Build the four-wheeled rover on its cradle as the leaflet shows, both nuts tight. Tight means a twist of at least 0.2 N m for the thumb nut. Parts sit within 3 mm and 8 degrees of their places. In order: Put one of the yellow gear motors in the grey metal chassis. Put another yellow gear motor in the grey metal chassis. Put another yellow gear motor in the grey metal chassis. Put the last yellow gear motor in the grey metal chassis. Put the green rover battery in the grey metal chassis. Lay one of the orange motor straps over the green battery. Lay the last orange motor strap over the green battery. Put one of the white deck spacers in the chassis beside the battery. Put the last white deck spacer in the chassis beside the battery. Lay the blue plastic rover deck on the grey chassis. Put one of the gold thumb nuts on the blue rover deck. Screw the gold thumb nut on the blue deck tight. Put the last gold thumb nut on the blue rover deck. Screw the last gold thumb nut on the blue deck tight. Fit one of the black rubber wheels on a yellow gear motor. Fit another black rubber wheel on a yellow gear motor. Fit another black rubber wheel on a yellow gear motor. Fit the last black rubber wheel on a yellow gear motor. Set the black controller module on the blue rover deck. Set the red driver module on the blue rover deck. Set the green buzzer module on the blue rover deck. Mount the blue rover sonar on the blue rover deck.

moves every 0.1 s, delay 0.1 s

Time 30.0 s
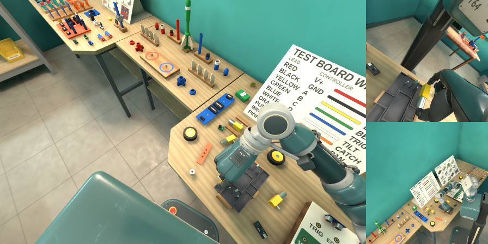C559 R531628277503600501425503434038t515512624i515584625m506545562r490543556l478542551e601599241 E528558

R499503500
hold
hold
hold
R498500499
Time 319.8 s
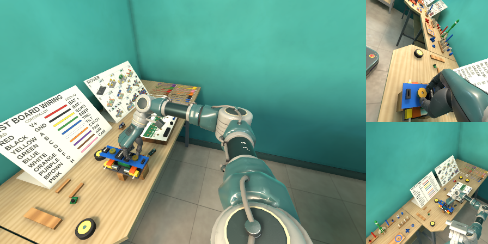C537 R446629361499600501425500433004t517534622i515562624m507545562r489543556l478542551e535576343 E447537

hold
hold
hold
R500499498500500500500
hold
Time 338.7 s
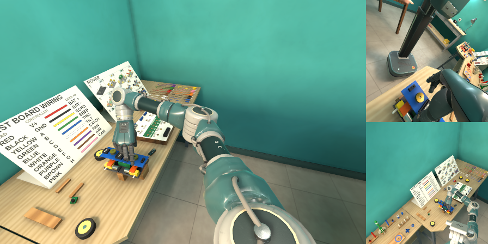C537 R446624360500600500509500400080t515494625i520599626m504579624r490540566l479539559e509576344 E447537

Rm502510499
hold
Rt500505501i500494501m500493500
R501500499t500511501i500488501m500488500
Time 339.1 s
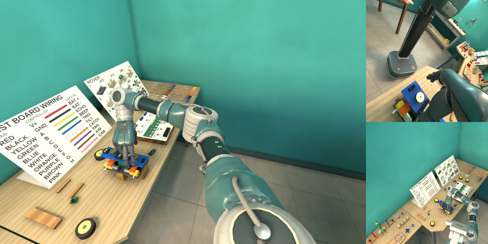C537 R446624360500600500509500400096t515488623i524605624m506606625r490540566l479539559e509576344 E447537

Rt500513501i500489500m500488500
Rt500513500i500494499m500488500
Rt500512500i500493499m500488500
Rt499513500i500489500m500488500
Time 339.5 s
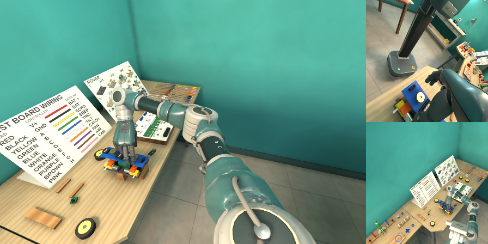C537 R446624360500600500509500400075t516502624i523592626m506592625r490540566l479539559e509576344 E447537

Rt500513500i500489500m500488500
Rt500511500i500488500m500488500
Rt500508500i500489500m500495500
Rt500502500i500495500m500496500
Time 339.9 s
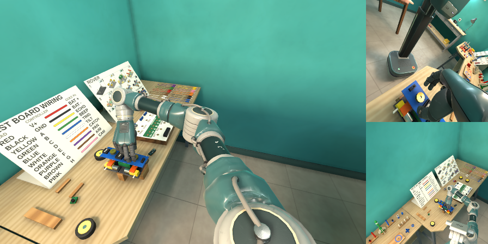C537 R446624360500600500509500400044t515518624i523579626m506576625r490540566l479539559e509576344 E447537

Rt500502500i500497500
Rt500505499i500496499m500496499r500500499
Rt500501500i500499500m500499500r500499500
hold
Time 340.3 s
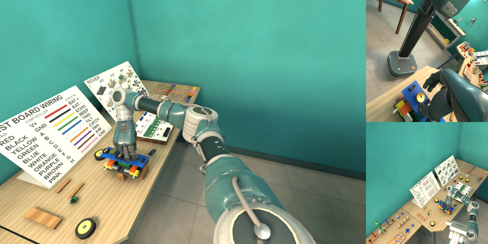C537 R446624360500600500509500400034t515522624i523571625m506571625r490540566l479539559e509576344 E447537

Rt500499500r500500501
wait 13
R500500498
R500503498
R500504499
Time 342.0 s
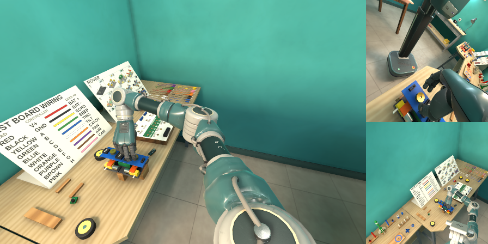C537 R446624360500600500509500400034t515523624i523571626m506571625r490540566l479539559e509577344 E447537

hold
R501501498
R501502498
R500502499
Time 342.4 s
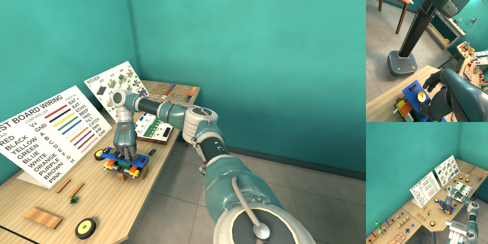C537 R446626360500600500509500400034t515523624i523571626m506571625r490540566l479539559e509577344 E447537

hold
R500500498
hold
hold
hold
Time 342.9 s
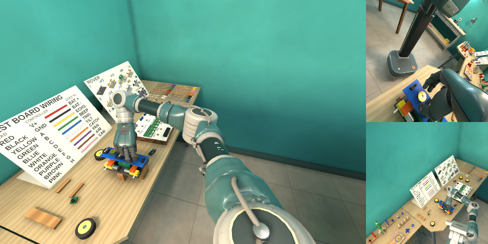C537 R446626360500600500509500400034t515523624i523571626m506571625r490540566l479539559e509577344 E447537

hold
R501502499t500502500i500498500m500498500
R501505499500499500500t500505499i500497499m500498499r500500499
R500507499t500501500i500498500m500499500
R500506499t500504499i500497499m500498499
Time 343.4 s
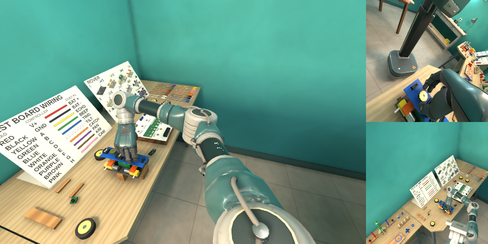C537 R446628360500600500510500400029t515525624i523569625m506569625r490540566l479539559e509578344 E447537

Rt501511498i500494499m500494499r500500497l500500498
Rt500501500i500499500m500499500r500501500l500500501
Rt500495501i500503501m500502501r500500501l500500501
Rt499493502
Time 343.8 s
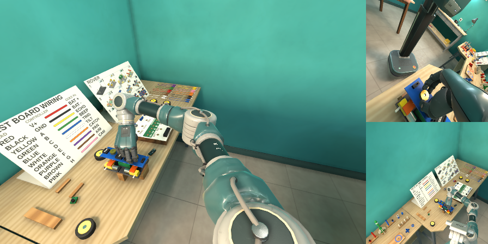C537 R446629360500600500510500400023t515529623i524567625m506566624r490540565l479539559e509579344 E447537

Rt500496501
Rt500499500
Rt500504500i500497500m500498500
Rt500510500i500491500m500492500
Rt500504499i500498499m500499499
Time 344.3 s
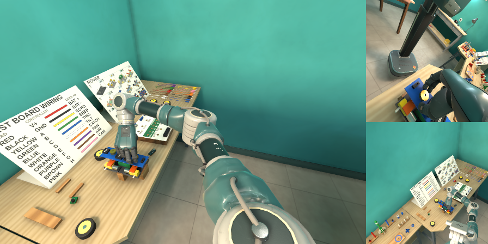C537 R446629360500600500510500400029t515525624i524569626m506568625r490540566l479539560e509579344 E447537

Rt501514496i499493498m500494498r500500498l500501498
Rt502523492i498488496m500491496r500500497l501500497
Rt502523492i498487496m500490496r500500497l501500497
Rt503522492i498486496m500490496r500500497l501500497
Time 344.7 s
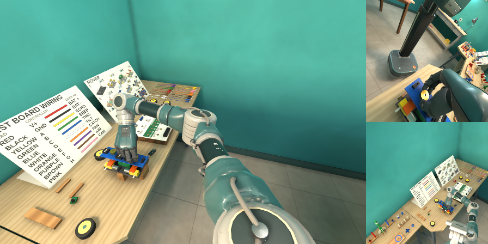C537 R446629361500600500510500400018t515531624i524565625m506563624r490540564l479539558e509579344 E447537

Rt503522492m499490496r500500497
Rr500500497l500500498
Rr500500497l500500498
hold
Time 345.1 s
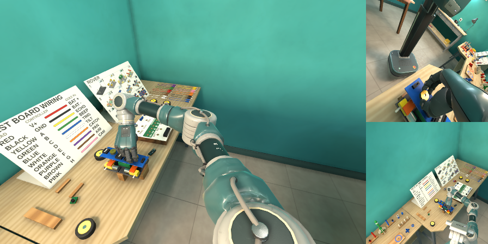C537 R446629360500600500510500400017t515531624i524565625m505563624r490540560l479539555e509579344 E447537

Rr500501498l500501498
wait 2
Rt503525490i498486495m500489496r499501499l500501499
hold
Rl500501499
Rr500501499
R501499498501503500500e502497501
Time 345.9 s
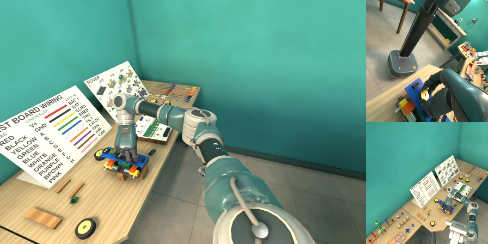C537 R446629360500600500510500401017t515532624i524564625m505562624r490541557l478541551e509579344 E447537

R501499498501508500500e506496502
R501499499500511500500t503527489i498485495m500488495r500501499
R500499499500512500500m500488494
R500499499500512500500t505530487i497483494m500485493
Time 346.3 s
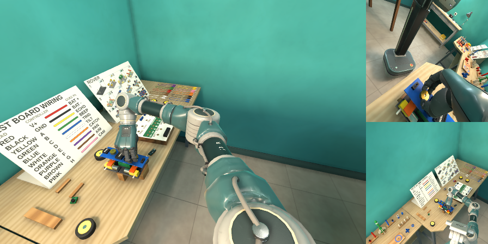C537 R446629360500600500498500400016t513532624i524564625m505563625r490543556l478542551e511578344 E447537

R500499499500512501500t507534484i497481493m500484492
R501499499500512501500t508535483m500483492
R501499499501512500500i496480493
R500499498501509500500t510534483
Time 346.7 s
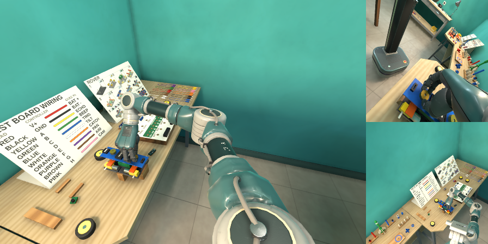C537 R446629361500600500481500402015t511533623i526563625m505562624r490543556l478542551e516578344 E447537

hold
R501499499500501500500
R501499499
Rt512534483i496479491
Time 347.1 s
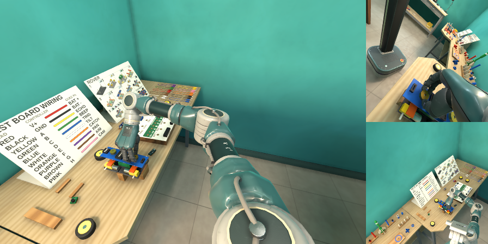C537 R446629361500600500475500403015t511533623i525564626m506562624r490543556l478542551e518578344 E447537

R501499498500503500500
R501499498500507500500
R501499499501510500500
R501499499501511500500t513535483
